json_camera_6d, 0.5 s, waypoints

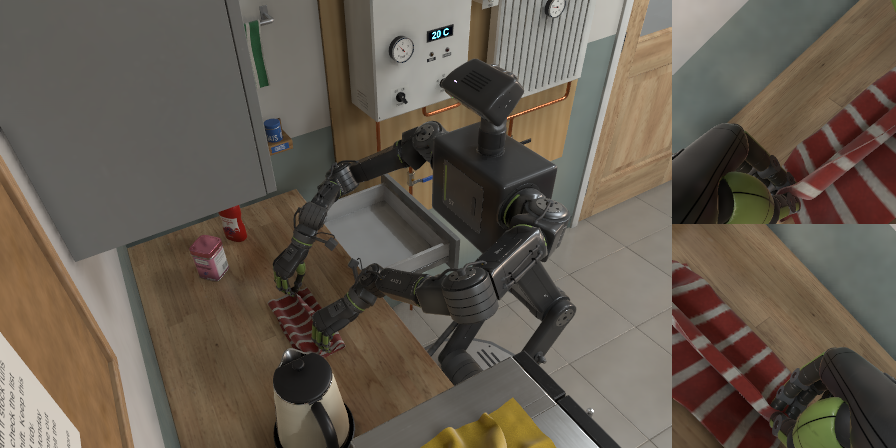R -116 184 1474, 9 78 62, -77 45 -45, 0, tips 17 46 121, 21 59 125, 4 55 124, -12 53 122, -28 55 109. L -30 294 1324, -12 82 56, 94 -8 33, 0, tips 15 -41 125, 21 -51 126, 2 -49 126, -13 -47 122, -28 -49 109. Base. Camera 2002, -9 -78 -62
{"right": {"position": [-0.116, 0.184, 1.474], "rotation": [0.630, 0.437, -0.642, -0.771, 0.448, -0.452], "gripper": 0.000, "thumb": [0.017, 0.046, 0.121], "index": [0.021, 0.059, 0.125], "middle": [0.004, 0.055, 0.124], "ring": [-0.012, 0.053, 0.122], "little": [-0.028, 0.055, 0.109]}, "left": {"position": [-0.030, 0.294, 1.324], "rotation": [-0.317, -0.562, 0.764, 0.941, -0.084, 0.329], "gripper": 0.000, "thumb": [0.015, -0.041, 0.125], "index": [0.021, -0.051, 0.126], "middle": [0.002, -0.049, 0.126], "ring": [-0.013, -0.047, 0.122], "little": [-0.028, -0.049, 0.109]}, "base": [0.000, 0.000, 0.000]}

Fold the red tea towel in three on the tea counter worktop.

{"right": {"position": [-0.099, 0.183, 1.478], "rotation": [0.630, 0.437, -0.642, -0.771, 0.448, -0.452], "gripper": 0.000, "thumb": [0.018, 0.061, 0.114], "index": [0.020, 0.045, 0.120], "middle": [0.004, 0.052, 0.122], "ring": [-0.012, 0.053, 0.122], "little": [-0.028, 0.055, 0.109]}, "left": {"position": [-0.016, 0.293, 1.333], "rotation": [-0.317, -0.569, 0.759, 0.937, -0.065, 0.343], "gripper": 0.000, "thumb": [0.019, -0.076, 0.108], "index": [0.019, -0.031, 0.117], "middle": [0.005, -0.039, 0.121], "ring": [-0.013, -0.047, 0.122], "little": [-0.028, -0.050, 0.109]}, "base": [0.000, 0.000, 0.000]}
